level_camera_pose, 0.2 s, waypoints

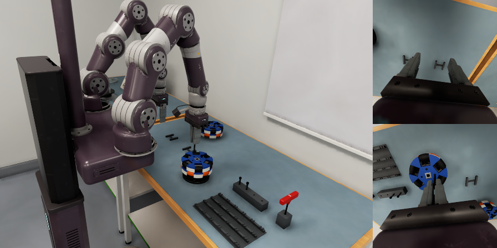R 57 505 972, 0 100 0, -57 0 82, 9. L -115 506 1201, 0 100 0, -57 0 82, 70. Base. Camera 669, 2 41 91, 100 -4 0
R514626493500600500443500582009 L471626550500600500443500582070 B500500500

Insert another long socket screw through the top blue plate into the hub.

R514630493500600499443501582000
